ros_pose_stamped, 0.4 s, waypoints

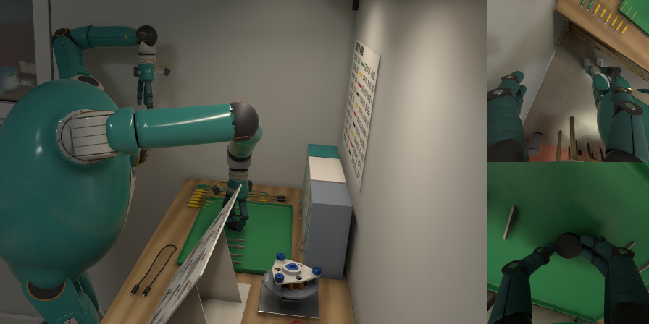R 457 -34 21, 1 0 -100, -16 99 0, 36, tips 0 -27 146, 12 26 147, -12 26 147. L 253 376 298, 0 0 -100, 0 -100 0, 126, tips 0 75 145, 12 -74 147, -12 -74 147. Base. Camera -51 -1385 691, 34 89 -31, 94 -34 7
right_pose: {position: {x: 0.4573, y: -0.0345, z: 0.0214}, orientation: {x: -0.079, y: 0.997, z: -0.001, w: 0.003}}
right_gripper: {position: 0.0361}
right_thumb: {thumb_x: 0.0000, thumb_y: -0.0270, thumb_z: 0.1458}
right_index: {index_x: 0.0115, index_y: 0.0263, index_z: 0.1470}
right_middle: {middle_x: -0.0115, middle_y: 0.0261, middle_z: 0.1472}
left_pose: {position: {x: 0.2528, y: 0.3757, z: 0.2979}, orientation: {x: -1.000, y: 0.000, z: -0.001, w: 0.001}}
left_gripper: {position: 0.1261}
left_thumb: {thumb_x: 0.0000, thumb_y: 0.0751, thumb_z: 0.1454}
left_index: {index_x: 0.0115, index_y: -0.0740, index_z: 0.1466}
left_middle: {middle_x: -0.0115, middle_y: -0.0740, middle_z: 0.1466}
base: {forward: 0.0000, left: 0.0000, turn_left: 0.000}

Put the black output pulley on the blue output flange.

right_pose: {position: {x: 0.4571, y: -0.0373, z: 0.0394}, orientation: {x: -0.068, y: 0.998, z: -0.003, w: 0.004}}
right_gripper: {position: 0.0165}
right_thumb: {thumb_x: 0.0000, thumb_y: -0.0046, thumb_z: 0.1368}
right_index: {index_x: 0.0115, index_y: 0.0092, index_z: 0.1412}
right_middle: {middle_x: -0.0115, middle_y: 0.0090, middle_z: 0.1411}
left_pose: {position: {x: 0.2529, y: 0.3756, z: 0.2980}, orientation: {x: -1.000, y: 0.000, z: -0.001, w: 0.001}}
base: {forward: -0.0001, left: -0.0002, turn_left: 0.000}
